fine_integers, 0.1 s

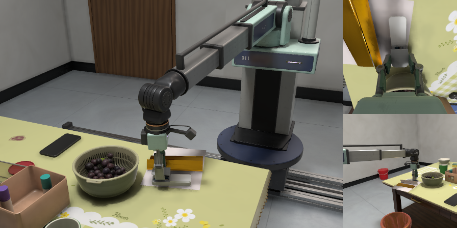R 886 -145 47, -1 2 -100, 94 33 0, 42. Camera 1691 247 637, -83 -36 -42, -39 92 -2
88628,-14509,4684,-18097,-25467,-217,4230

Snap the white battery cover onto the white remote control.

88610,-14507,4529,-18130,-25514,-114,3444
